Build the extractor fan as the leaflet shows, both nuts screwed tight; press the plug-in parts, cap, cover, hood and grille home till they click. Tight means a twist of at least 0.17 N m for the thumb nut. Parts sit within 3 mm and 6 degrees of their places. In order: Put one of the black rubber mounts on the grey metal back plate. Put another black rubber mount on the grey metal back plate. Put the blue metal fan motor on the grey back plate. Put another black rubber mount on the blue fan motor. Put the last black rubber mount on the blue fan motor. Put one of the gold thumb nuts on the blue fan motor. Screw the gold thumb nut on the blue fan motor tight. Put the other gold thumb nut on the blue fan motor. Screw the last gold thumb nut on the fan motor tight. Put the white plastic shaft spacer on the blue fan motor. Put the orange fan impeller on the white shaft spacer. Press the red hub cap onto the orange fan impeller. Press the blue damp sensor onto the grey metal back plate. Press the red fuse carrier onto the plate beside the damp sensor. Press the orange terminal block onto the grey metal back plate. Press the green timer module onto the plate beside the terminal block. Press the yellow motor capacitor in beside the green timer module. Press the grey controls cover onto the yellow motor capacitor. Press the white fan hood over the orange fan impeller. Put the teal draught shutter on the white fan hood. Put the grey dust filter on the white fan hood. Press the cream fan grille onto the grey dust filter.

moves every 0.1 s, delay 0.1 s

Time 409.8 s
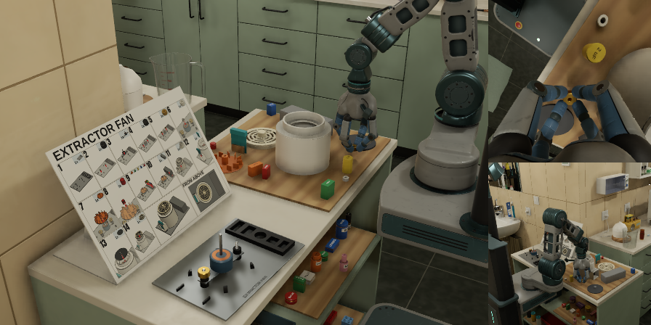C528 R574683622500600500423500564019t500482657i519500657m500520657r481500657e620568601

R502471497
R499470492
R496468481
R494467472
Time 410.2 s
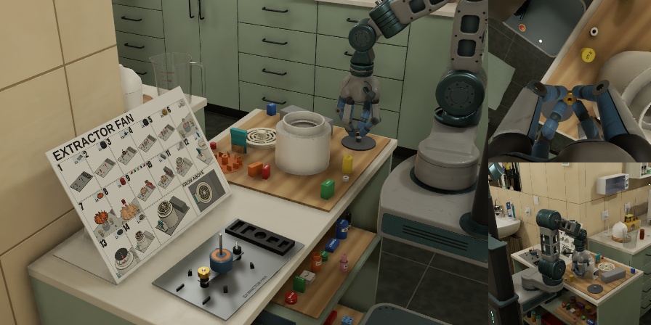C528 R574670619500600500423500564019t500482657i519500657m500520657r481500657e630567597

R493466469
R489472468500497499500
R482485464500492499500
R475494461499489499500
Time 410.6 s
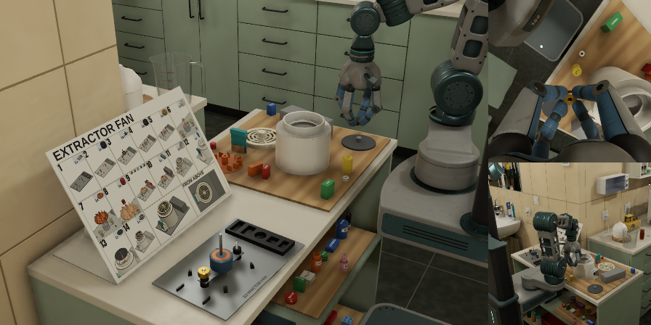C528 R570657606500600501421499561019t500482656i519500657m500520657r481500657e638568596

R473497461499488499500
R474496461499487500500
R474496461499487500500e471499500
R473498461499488500500
